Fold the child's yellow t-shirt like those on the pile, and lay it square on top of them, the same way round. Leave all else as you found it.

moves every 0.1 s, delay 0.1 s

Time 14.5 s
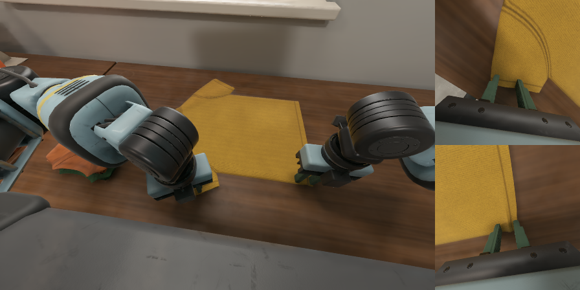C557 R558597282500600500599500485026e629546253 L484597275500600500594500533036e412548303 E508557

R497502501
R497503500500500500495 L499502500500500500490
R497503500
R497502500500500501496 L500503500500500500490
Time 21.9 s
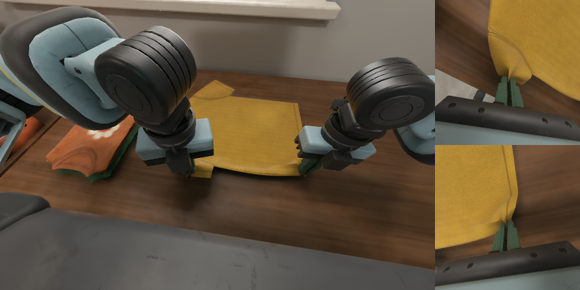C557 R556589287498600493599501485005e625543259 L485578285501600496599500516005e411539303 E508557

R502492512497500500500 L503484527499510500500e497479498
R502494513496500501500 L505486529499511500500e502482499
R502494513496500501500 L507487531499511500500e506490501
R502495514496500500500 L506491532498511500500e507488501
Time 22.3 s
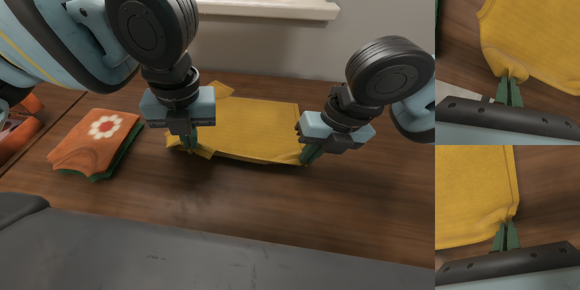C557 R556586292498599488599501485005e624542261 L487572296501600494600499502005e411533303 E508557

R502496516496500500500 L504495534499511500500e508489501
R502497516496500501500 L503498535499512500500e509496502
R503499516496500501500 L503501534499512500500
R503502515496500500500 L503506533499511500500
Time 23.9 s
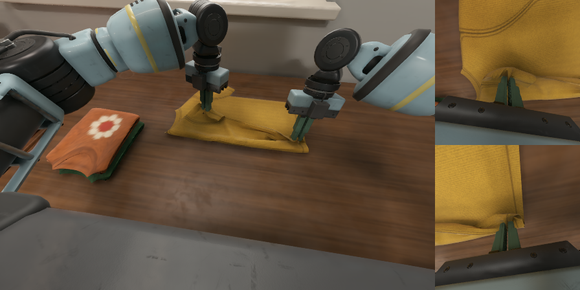C557 R559592312494594467599501485005e612543271 L492589340493599488585499447005e431541306 E508557

R500507500 L501515501500503500500
L500509499
L500503499
hold
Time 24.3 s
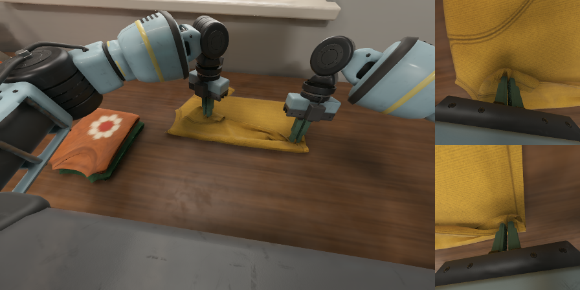C557 R559594312495594466599500485005e612544272 L493594340493599488583499444005e431543306 E508557

hold
R500498498 L500494496500497500500e497493500
R500495497 L499488491500494501500
R500492496 L498483488500493501500
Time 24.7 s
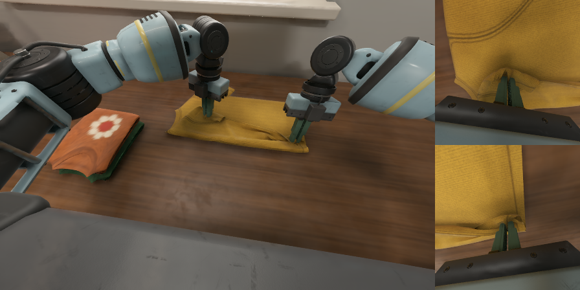C557 R559594312495594466599500485005e612544271 L493593339493599488584499445005e430542306 E508557

R500491495501500500500 L497482487500492500500
R500490494 L497481485500491500500
R500489493501500499500 L498481483500490500500
R500489493 L499480482499490500500
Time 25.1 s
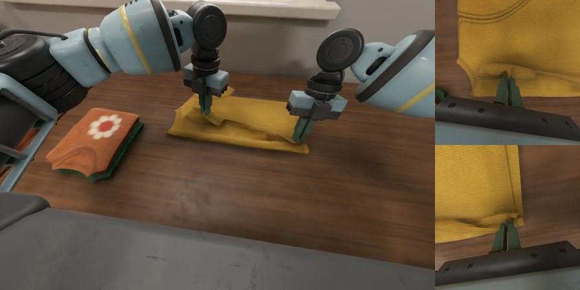C557 R559590310495594467599501486005e614542270 L492586333494599488590500456005e426538306 E508557

R500490492501500500500 L499480482499489500500
R499490491501500500500 L499480481500488500500e492487498
R498489490502500500500 L498480480500488500500e490483497
R497489489502500500500e506491494 L496481481501488500500e487479496
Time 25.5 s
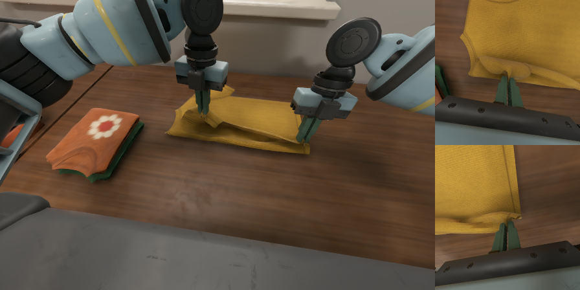C557 R559585306495595469599500485005e616540269 L491577325496599487596500472005e422534305 E508557

R498490488502500499500 L496483481501488500500e488482495
R499491488503500499500 L496483480501488500500
R498493487503500500500 L497485480502488500500
R498495487502500500500 L497487481502487500500
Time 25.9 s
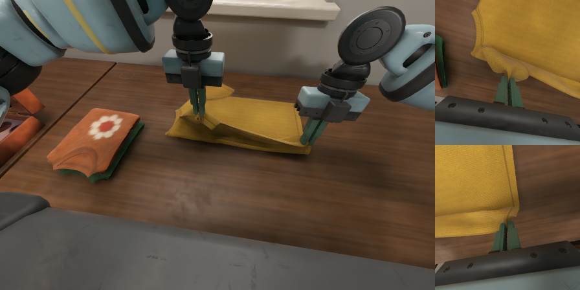C557 R558581301496596473599500486005e618537266 L490569317499599488600500491005e417527303 E508557

R498498488502500500500 L497489481501488500500
R498502489502500500500 L497493481501489500500
R499505489502500500500 L497498482501489500500
R499506490502500499500 L498503483500489500500
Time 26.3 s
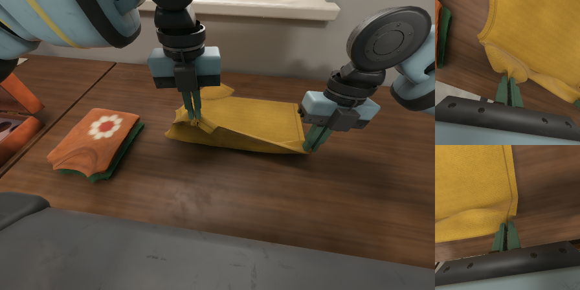C557 R557580296496597477599500485005e621537263 L488564308500600491600500509005e413524301 E508557

R499507491502500499500 L498508483500490500500
R500509492502500500500 L498511483500491500500
R500509492502500500500 L498512484499492500500e494502499
R500508493502500500500 L498512487499493500500e496502498
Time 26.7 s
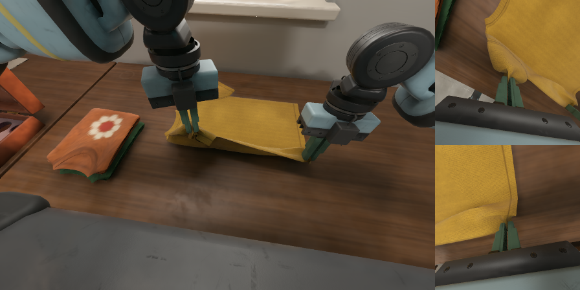C557 R557583291497598480599500485005e623538261 L487567300502600492597500525005e410524301 E508557

R499508495 L498511491500493500500e496503499
R499505500499500500500 L500507499498496499500e497505500
R500502504496500500500 L501503507496499498500e498504500
R501500506494500501500 L501501513494500498500
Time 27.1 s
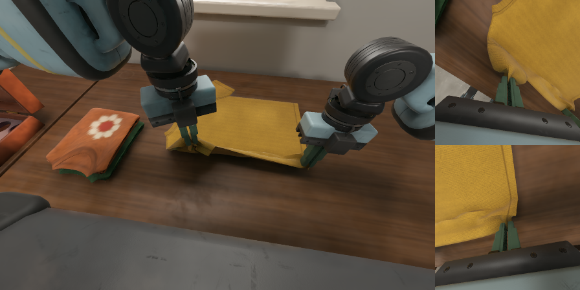C557 R556586289497598481599500485005e624540260 L487571296503600491594500534005e408525300 E508557

R502499507494500501500 L502501515493500498500
R502499509493500501500 L503500516493500497500
R501499509492500501500 L503500516493500497500
R500499509492500501500 L503502517492500497500
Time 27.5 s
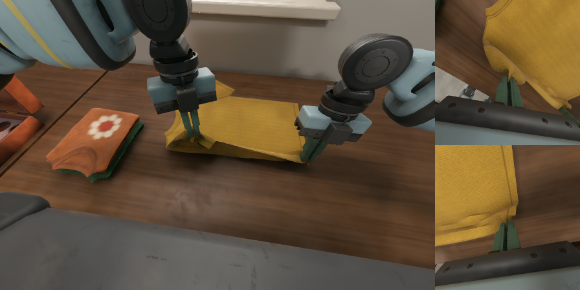C557 R557586293496596472599500485005e622540263 L488572303507598481594500534005e408528301 E508557

R500499509492500501500 L504503518492500497500
R500500509492500501500e490498509 L503507517492500497500
R500502509492500501500e490495509 L502512517492500497500
R500503508492500501500e490497509 L502516516493500498500
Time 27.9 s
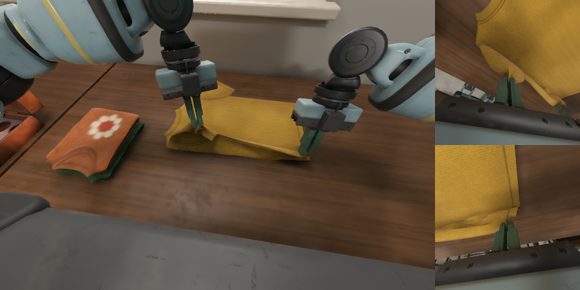C557 R557586297494591460599500485005e617541267 L489574310511594469594500534005e411533302 E508557

R501505508492500501500e490499509 L502519515493500498500
R501505507493500501500e490499508 L503520514494500497500
R501505506493500501500e491499507 L502521513494500498500
R501505504494500501500e492498506 L502518511495500498500
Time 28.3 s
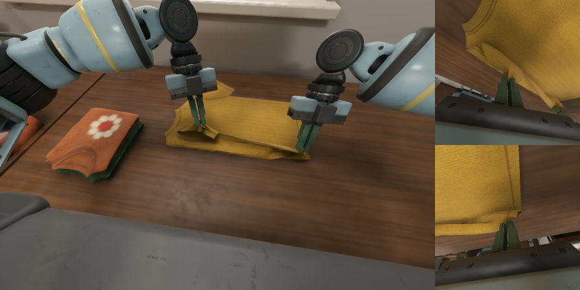C557 R558587300492586449599500485005e613540271 L490582317515590458594500534005e414539304 E508557

R501505504496500500500e494498505 L502516508496500498500
R501502502498500500500e496498503 L501509504
L500503501
R500500500
